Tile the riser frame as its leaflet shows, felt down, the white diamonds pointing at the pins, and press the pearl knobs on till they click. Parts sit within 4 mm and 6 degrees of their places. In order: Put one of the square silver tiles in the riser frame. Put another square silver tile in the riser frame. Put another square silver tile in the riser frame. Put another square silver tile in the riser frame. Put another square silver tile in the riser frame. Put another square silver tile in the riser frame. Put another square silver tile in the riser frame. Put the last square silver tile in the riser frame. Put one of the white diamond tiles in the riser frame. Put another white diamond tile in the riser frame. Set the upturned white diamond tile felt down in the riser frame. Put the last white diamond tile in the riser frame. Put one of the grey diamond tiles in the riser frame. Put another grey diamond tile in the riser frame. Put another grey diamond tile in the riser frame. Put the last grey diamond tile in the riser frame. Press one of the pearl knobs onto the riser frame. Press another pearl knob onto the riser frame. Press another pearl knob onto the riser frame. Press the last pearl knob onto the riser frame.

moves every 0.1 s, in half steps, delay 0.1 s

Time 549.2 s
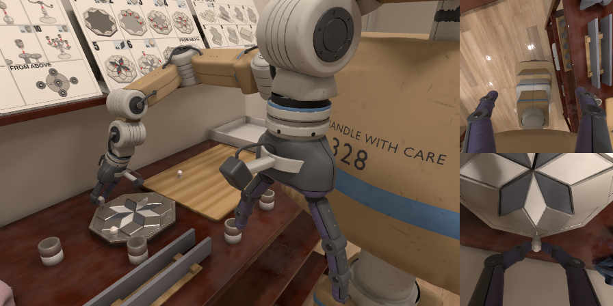C524 R411614431453587515470500404013t500485646i500514646e472525460 L516560320500600500436500577126t500575646i500426647e555484284

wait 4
R504496500
R507496499
hold
hold
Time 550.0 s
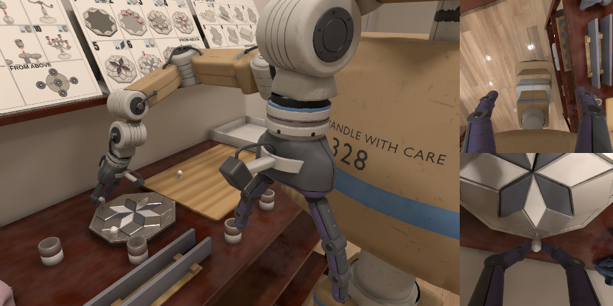C524 R411614431453587515470500404013t500485646i500514646e472525460 L516560320500600500436500577126t500575646i500426647e555484284

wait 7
R503498499
R503500499
R503502499
R503502499
R503502499
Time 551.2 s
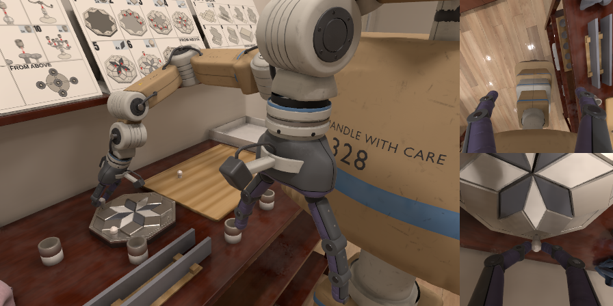C524 R411615430453587515470500404013t500485646i500514646e472525460 L516560320500600500436500577126t500575646i500426647e555484284

R503500499
R503500499
R503502499
hold
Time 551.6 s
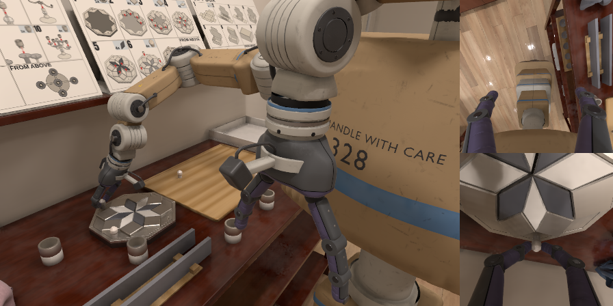C524 R411616430453587515470500404013t500485646i500514646e472525459 L516560320500600500436500577126t500575646i500426647e555484284

hold
hold
hold
hold
hold
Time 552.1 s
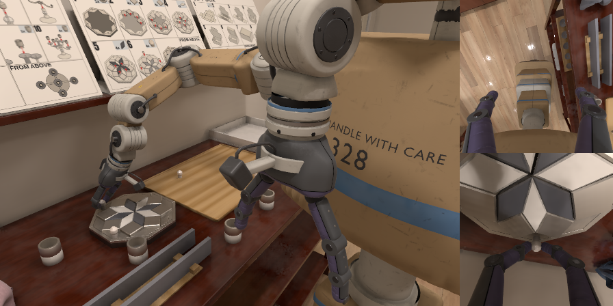C524 R411617430453587515470500404013t500485646i500514646e472526459 L516560320500600500436500577126t500575646i500426647e555484284

hold
Rt500513494i500483493
Rt500521489i500471485
Rt500525486i500465480
R502498501i500464479
R502500501
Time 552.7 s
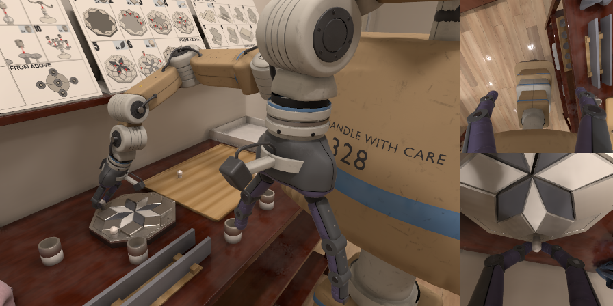C524 R411617430453587515470500404010t500487645i500514646e472526459 L516560320500600500436500577126t500575646i500426647e555484284

hold
R501502498
R501502498
R501502498
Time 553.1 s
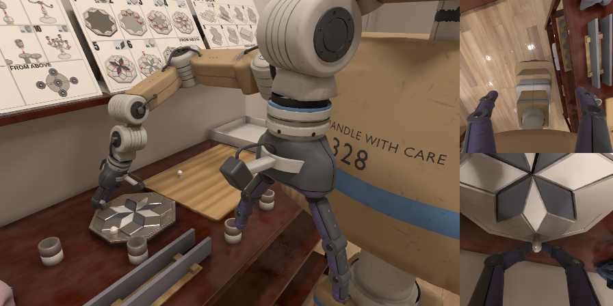C524 R411617431453587515470500405010t500487644i500514646e472526459 L516560320500600500436500577126t500575646i500426647e555484284

R501504498
hold
hold
hold
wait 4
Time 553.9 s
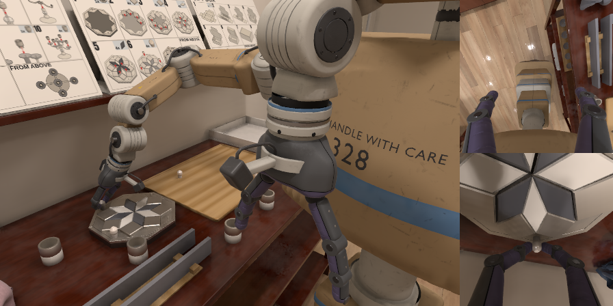C524 R411617430453587515470500405010t500487644i500514646e471526459 L516560320500600500436500577126t500575646i500426647e555484284

R503500499t500518492i500472486
R504498500t500514494i500477490
R504498500t500511496i500482493
R505496498t500510496i500485494
R505494498t500508497i500487495
R505492498t500508497i500489496
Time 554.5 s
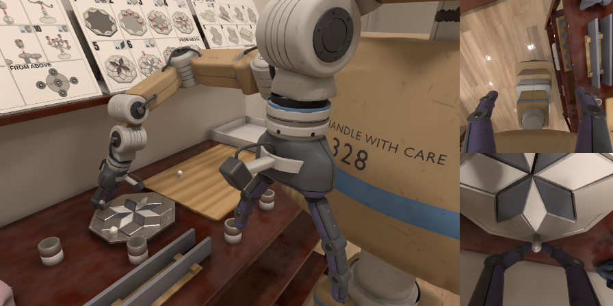C524 R411617430453587515470500405012t500486645i500514646e472526459 L516560320500600500436500577126t500575646i500426647e555484284

Rt500507497i500490496
Ri500491497
Rt500506498
Ri500492497
hold
Rt500506498
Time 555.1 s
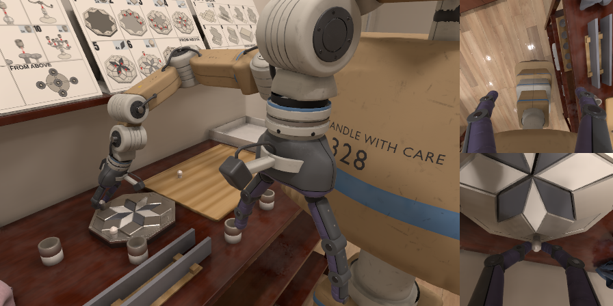C524 R411616430453587515470500404014t500484646i500515647e472526459 L516560320500600500436500577126t500575646i500426647e555484284

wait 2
Rt500503499i500496499
Rt500500499i500499500
Rt500498500i500502500
Rt500496500i500504500
Rt500491500i500509499
Rt500493500
Ri500505500
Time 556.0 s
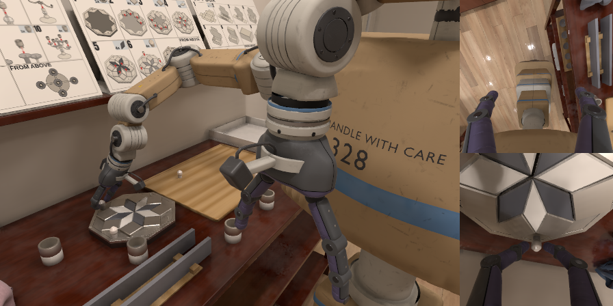C524 R412616430453587515470500404026t500478646i500521647e472525459 L516560320500600500436500577126t500575646i500426647e555484284

Ri500502500
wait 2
R502488501
R502478501
R502470501
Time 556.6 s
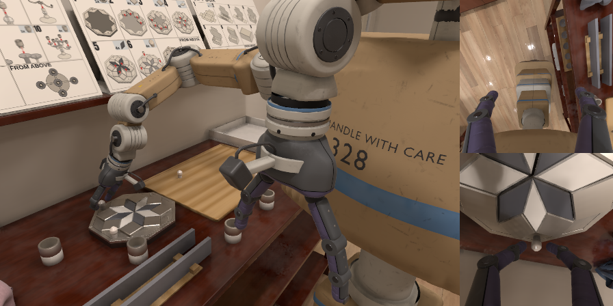C524 R411616430453587515470500404031t500476646i500524647e472525460 L516560320500600500436500577126t500575646i500426647e555484284

R506468501
R516474504499500497500
R530484512498498495500
R547486522499498490500
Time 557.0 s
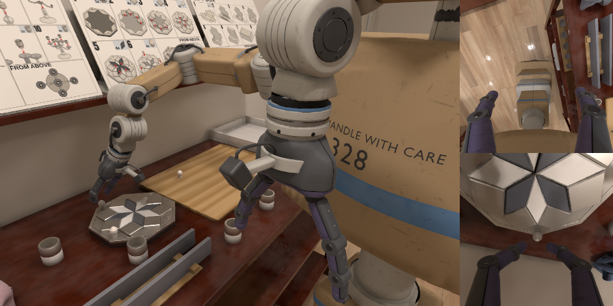C524 R413611431454588514470500404032t500476646i500524647e473524461 L516560320500600500436500577126t500575646i500426647e555484284

R566486530498498487500
R581488535498498487500e549478539
R595490540496498486500
R602494544496498486500
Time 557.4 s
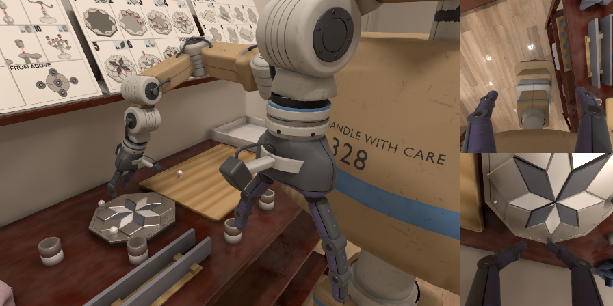C524 R425609437460591513472501404032t500476646i500524647e481519468 L516560320500600500436500577126t500575646i500426647e555484284

R601496548496498486500
R599494549496498486500
R598492551496498486500e584472530
R596492550496498486500
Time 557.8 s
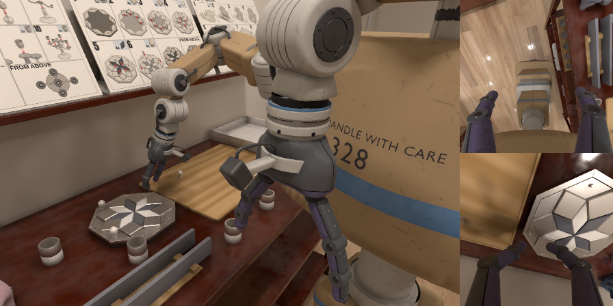C524 R449608447470595509474501404032t500476646i500524647e502510478 L516560320500600500436500577126t500575646i500426647e555484284

R599494549496498486500
R602494547498498487500e590474512
R605496546498498487500
R603498542496498486500
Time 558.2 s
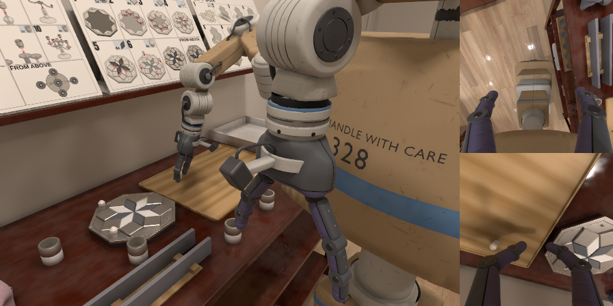C524 R467607456477597507475501403032t500476646i500524647e517506480 L516560320500600500436500577126t500575646i500426647e555484284

R600500543496498486500
R599502545496498486500e565460482
R598502546496498486500e513420468
R600502547496498486500e477406464
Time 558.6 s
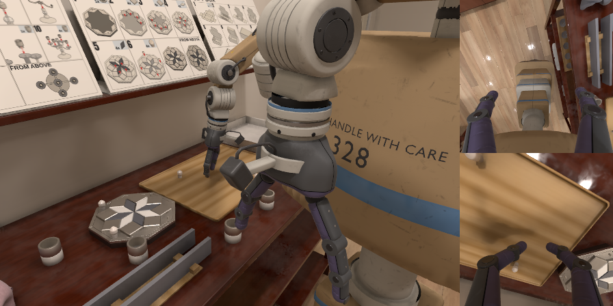C524 R488607465486599504477501403032t500476646i500524647e534500478 L516560320500600500436500577126t500575646i500426647e554484284

R601502548498498487500e469426469
R600504547497498489500e477458480
R599508549495500488500e474478490
R585518544495500488500e464502503
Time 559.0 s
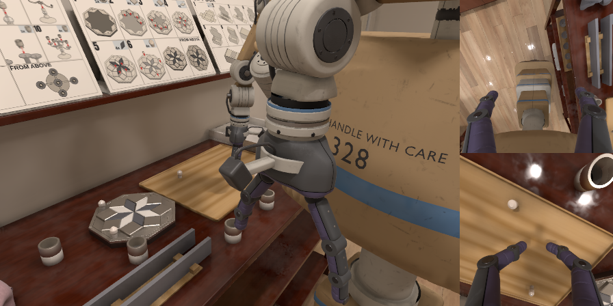C524 R511609476496600502478501402032t500476646i500524647e529484472 L516560320500600500436500577126t500575646i500426647e554484284

R568528534497498489500e458522513
R549528523499498490500e462528515
R532524513499498493500
R516522504
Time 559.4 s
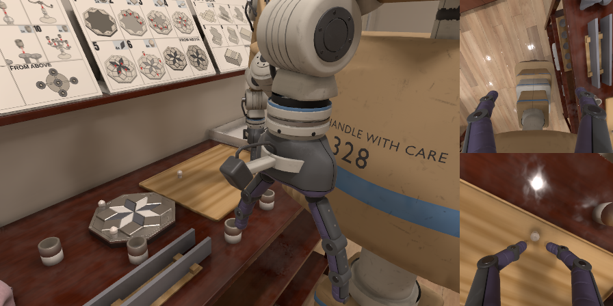C524 R523614482503600499479500402032t500476646i500524647e523487474 L516560320500600500436500577126t500575646i500426647e554484284

R504520500
R500518500
R501514498
R501510498
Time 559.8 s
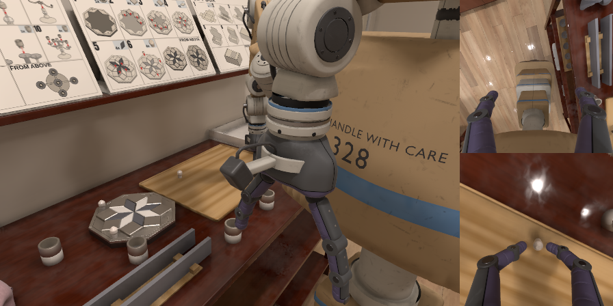C524 R525619483504600499480500402032t500476646i500524647e522492476 L516560320500600500436500577126t500575646i500426647e554484284

R501504498e507508504
hold
hold
hold
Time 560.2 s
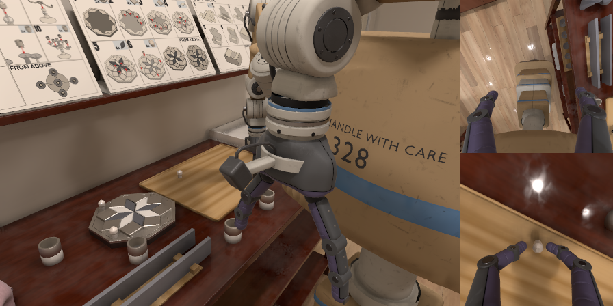C524 R525620483505600499479500402032t500476646i500524647e524493477 L516560320500600500436500577126t500575646i500426647e554484284

hold
hold
R499498497
R498500496
hold
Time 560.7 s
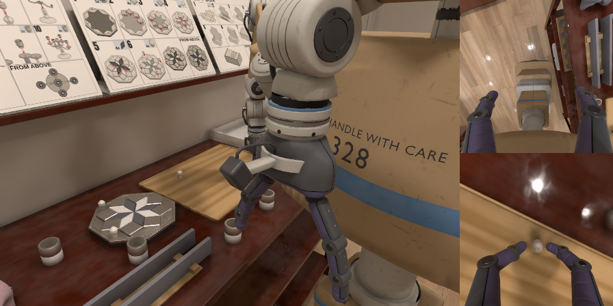C524 R525620482505600499479500402032t500476646i500524647e523493477 L516560320500600500436500577126t500575646i500426647e554484284

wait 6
Rt500505500i500495500
hold
Ri500495500
Rt500505500i500495500
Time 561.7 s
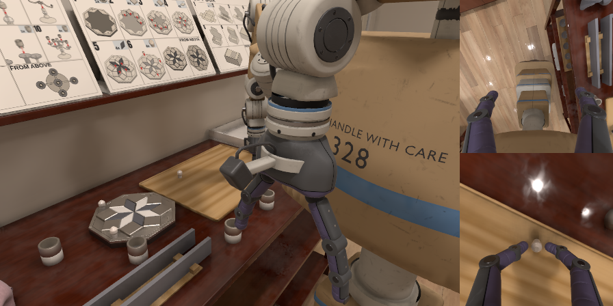C524 R524621482505600499479500402025t500479646i500521647e523493477 L516560320500600500436500577126t500575646i500426647e554484284

Ri500495500
Rt500504500i500495500
Rt500505500i500495500
Rt500501500i500497499
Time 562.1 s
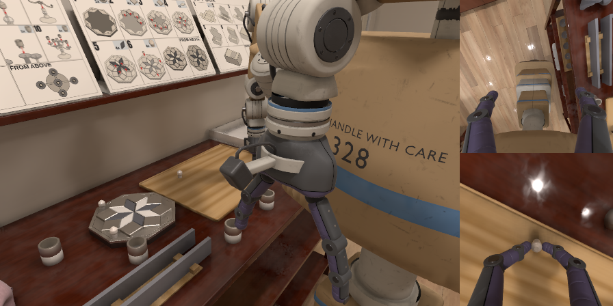C524 R524621482505600499480500402015t500484646i500516647e523493477 L516560320500600500436500577126t500575646i500426647e554484284

Rt500504498i500492497
Rt500506497i500489495
R503498499i500491496
Rt500507498i500490497
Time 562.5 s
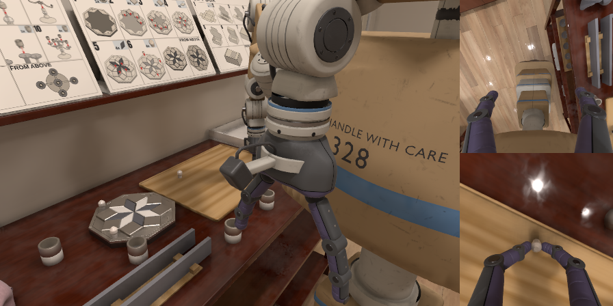C524 R524621482505600499479500402013t500485646i500515646e523493477 L516560320500600500436500577126t500575646i500426647e554484284

hold
hold
R503490499i500490496
R502480501
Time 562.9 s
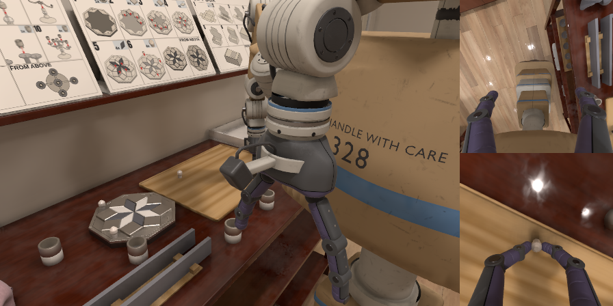C524 R524620482505600499480500402013t500485646i500515647e523493477 L516560320500600500436500577126t500575646i500426647e554484284

R502474501
R501470498
R496468491
R488470484
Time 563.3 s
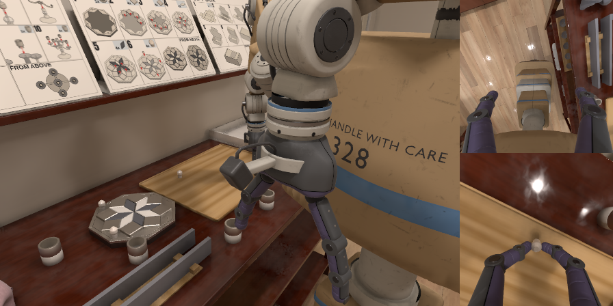C524 R524615482505600499479500402013t500485646i500515647e523489475 L516560320500600500436500577126t500575646i500426647e554484284

R478470474e464472482
R464468461
R447476447
R438484439
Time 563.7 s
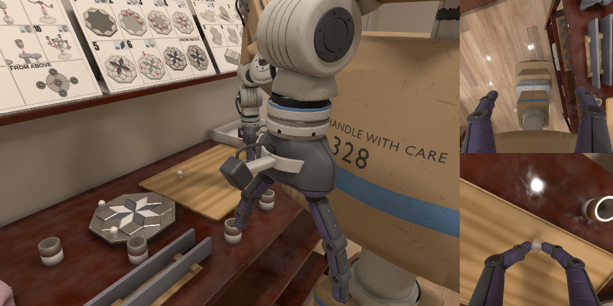C524 R516609474505600500480501402013t500485646i500515647e515482470 L516560320500600500436500577126t500575646i500426647e554484284

R432490434
R430492433
R432494434
R434496435
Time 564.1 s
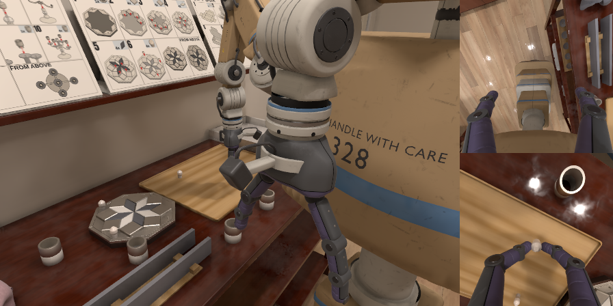C524 R503608462505600499479500402013t500485646i500515647e507481467 L516560320500600500436500577126t500575646i500426647e554484284

R435498433
R435498433
R433496432
R430494433
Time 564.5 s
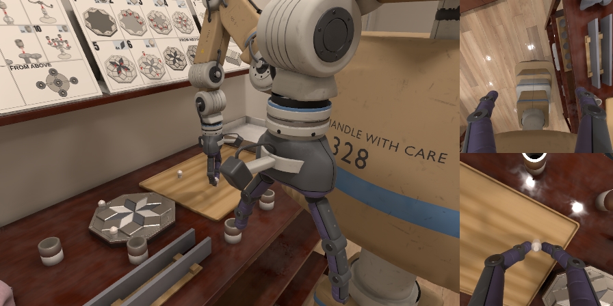C524 R487608447505600499479500402013t500485646i500515647e494484464 L516560320500600500436500577126t500575646i500426647e555484284

R430496433
R431498431
R434500430
R436500431
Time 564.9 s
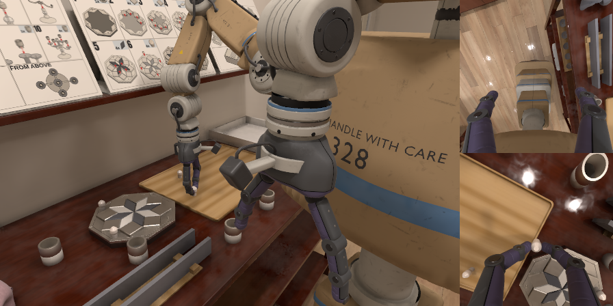C524 R474608434505600499479500402013t500485646i500515646e486489462 L516560320500600500436500577126t500575646i500426647e555484284

R441500439
R451500449
R463504460
R476508473
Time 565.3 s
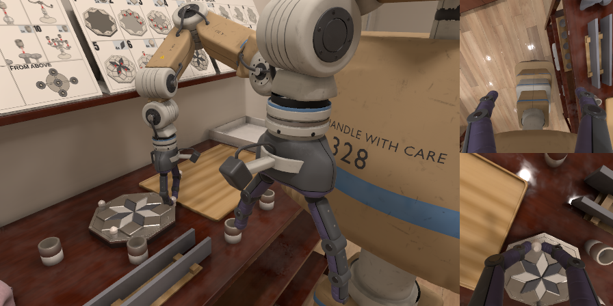C524 R461609422505600499479500402013t500485646i500514646e476503461 L516560320500600500436500577126t500575646i500426647e555484284

R490512485
R499514493
R503514499
R504510500
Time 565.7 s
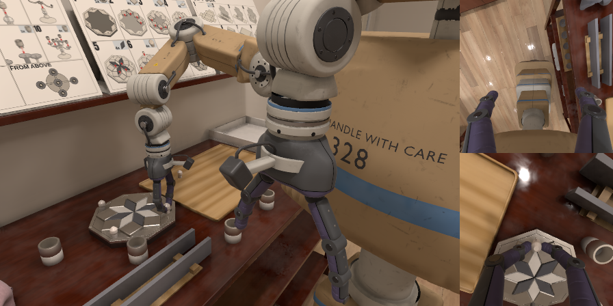C524 R459612420505600499479500402013t500485646i500514646e474510460 L516560320500600500436500577126t500575646i500426647e555484284

R503504499
R503502499
hold
hold
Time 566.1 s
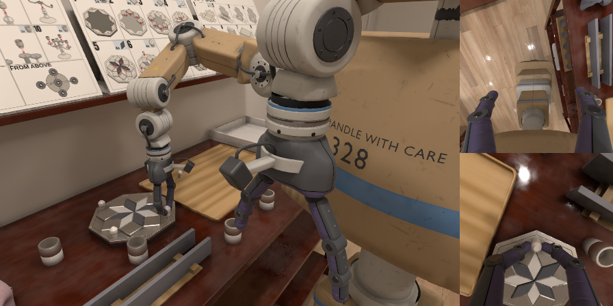C524 R459613420505600499479500402013t500485646i500514646e474511461 L516560320500600500436500577126t500575646i500426647e555484284

R503496499
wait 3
R502498501
R502500501
hold
R503500502
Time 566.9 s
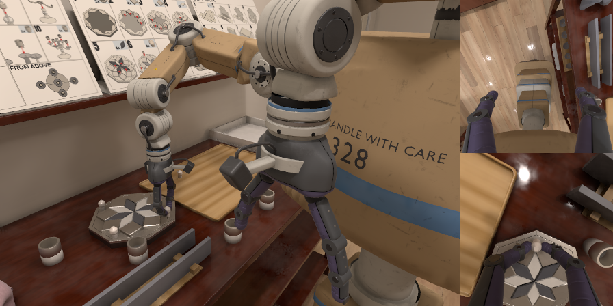C524 R459614420505600499479500402013t500485646i500514646e474511461 L516560320500600500436500577126t500575646i500426647e555484284

Rt500508497i500491497
R503498499
hold
hold
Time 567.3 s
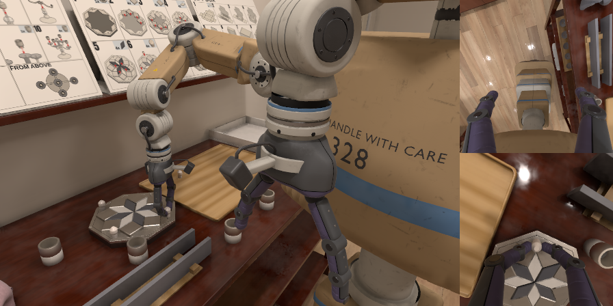C524 R459614420505600499480500402013t500485646i500515647e474512461 L516560320500600500436500577126t500575646i500426647e555484284

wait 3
R502498501
hold
R503500502
R504502500
R503502499
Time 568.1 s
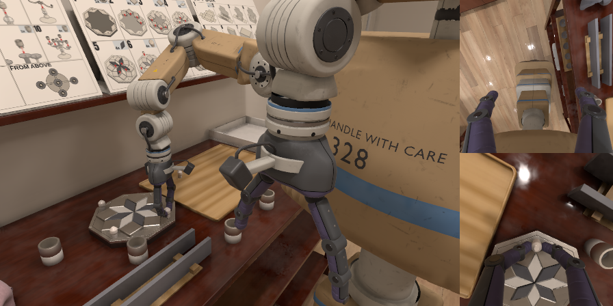C524 R459615420505600499480500402013t500485646i500515647e474512461 L516560320500600500436500577126t500575646i500426647e555484284

R502502501
R502502501
hold
R504498500
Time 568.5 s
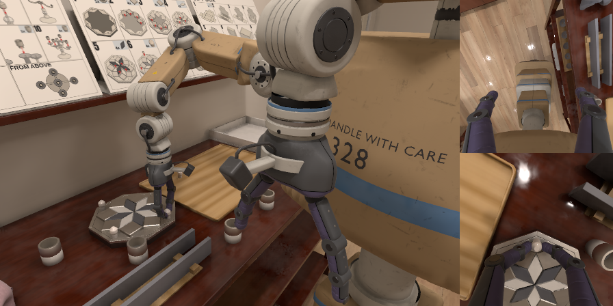C524 R459616420505600499480500402013t500485646i500515647e474513461 L516560320500600500436500577126t500575646i500426647e555484284

R504498500
hold
hold
hold
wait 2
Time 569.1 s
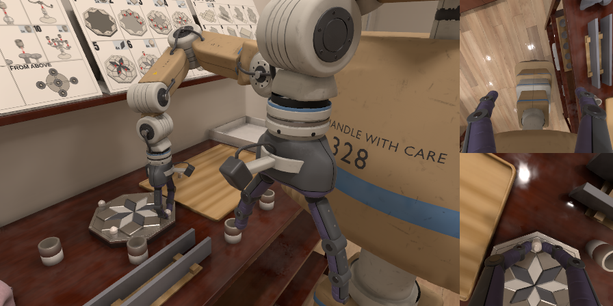C524 R459616420505600499480500402013t500485646i500515647e474513461 L516560320500600500436500577126t500575646i500426647e555484284

Rt500513494i500482492
Rt500522489i500470484
R502498501t500526485i500464478
R502500501t500525486i500464478
Ri500463478
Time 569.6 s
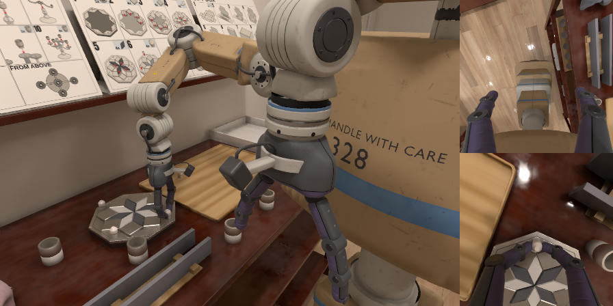C524 R459616420505600499480500402011t500487645i500515646e474513461 L516560320500600500436500577126t500575646i500426647e555484284

R504500500
R504502500
hold
R502504501
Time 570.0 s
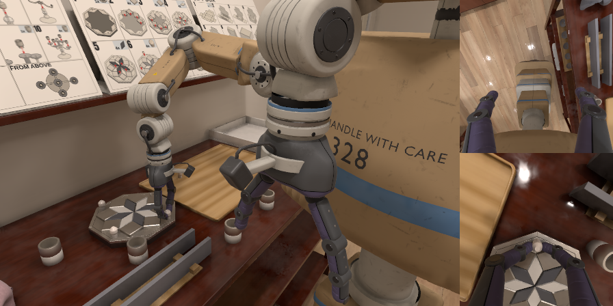C524 R459616420505600499480500402010t500487645i500515646e473514461 L516560320500600500436500577126t500575646i500426647e555484284

hold
R503504502
hold
hold
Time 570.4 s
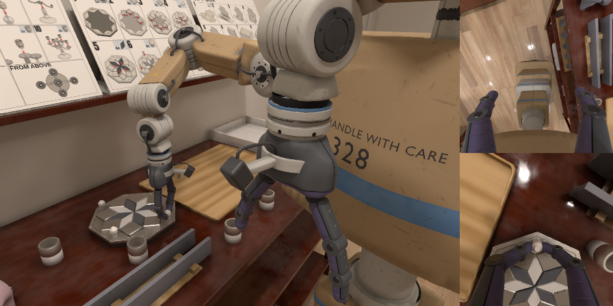C524 R459617420504600499480500402010t500487645i500515646e473514461 L516560320500600500436500577126t500575646i500426647e554484284

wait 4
R503502502t500519491i500470485
R503498502t500515493i500476489
Rt500512495i500480492
R503496502t500510496i500483494
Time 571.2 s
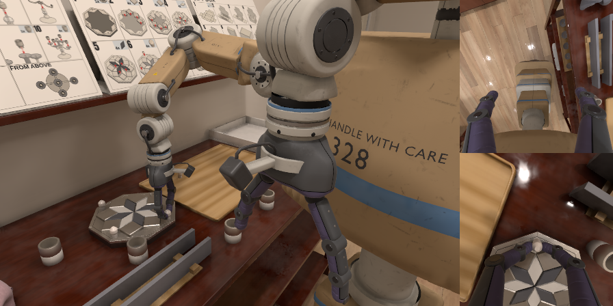C524 R459616420505600499480500402011t500487645i500515646e474513461 L516560320500600500436500577126t500575646i500426647e554484284

R503494502t500509497i500486495
R503492502t500508497i500487495
Rt500507497i500488496
Ri500489496
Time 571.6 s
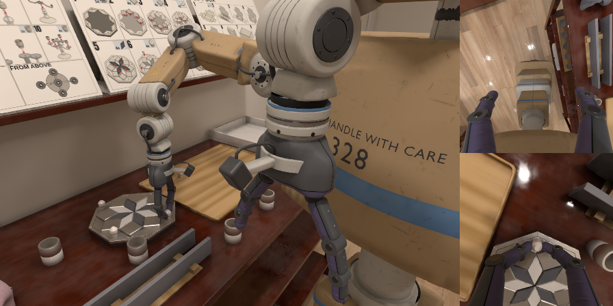C524 R459616420505600499480500402012t500486646i500515647e474513461 L516560320500600500436500577126t500575646i500426647e555484284

Rt500506497
Rt500506498i500490497
hold
Rt500505498
Ri500490496
hold
Rt500504498i500492497
Rt500501499i500497499
Rt500499500i500501500
Rt500497500i500503500
R503496499t500495500i500505500
Rt500491500i500508499
Ri500506499
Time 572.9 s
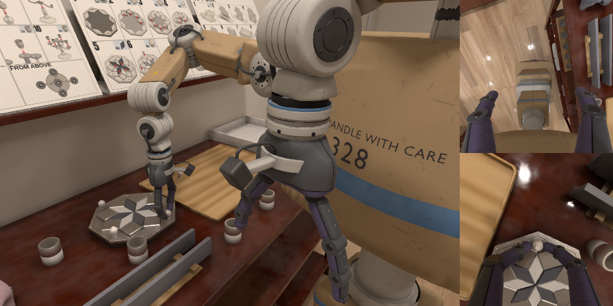C524 R459616420505600499480500402019t500483646i500519648e474512461 L516560320500600500436500577126t500575646i500426647e555484284

Ri500503499
hold
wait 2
R503488499
R503480502
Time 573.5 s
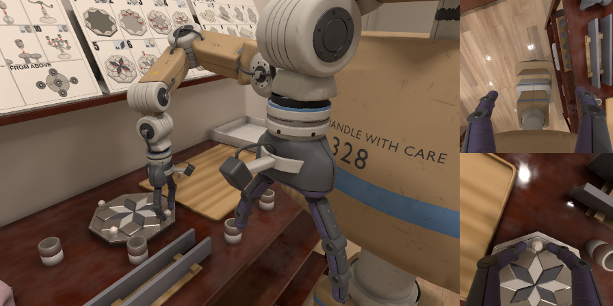C524 R459616420505600499479500402032t500476646i500524646e474512461 L516560320500600500436500577126t500575646i500426647e555484284

R502470501
R502468504
R501474514501502503500
R502484529502502508500
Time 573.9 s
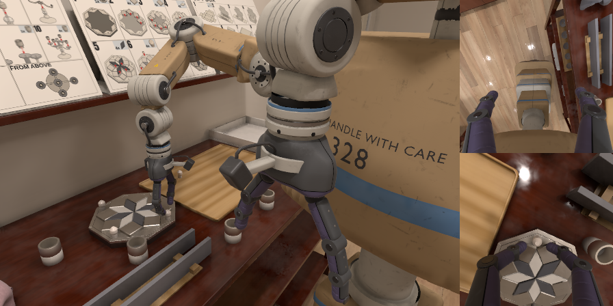C524 R459610421504600499479500402032t500476646i500524646e475505460 L516560320500600500436500577126t500575646i500426647e555484284

R504486550503502511500
R505484572504504514500
R502484586504504514500
R501486599503504515500
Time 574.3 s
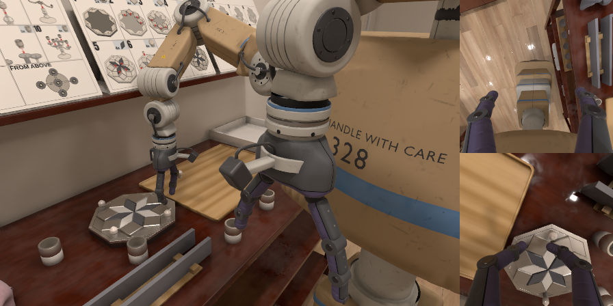C524 R459608433496600502477501403032t500476646i500524646e482493461 L516560320500600500436500577126t500575646i500426647e555484284

R499490603503502515500
R501494604504502514500
R502498607505504515500
R502502605505504516500
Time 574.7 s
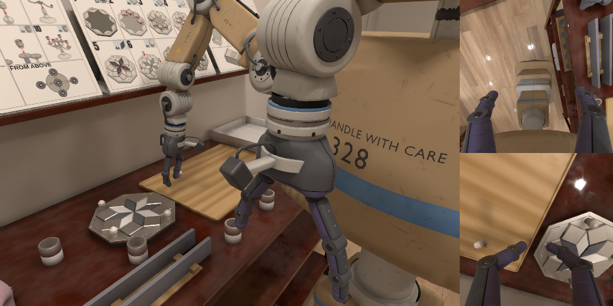C524 R458607451487599504475500403032t500476646i500524646e489487463 L516560320500600500436500577126t500575646i500426647e555484284

R502508605505504516500
R502514602504504514500
R503520592504504514500
R505526576505504516500
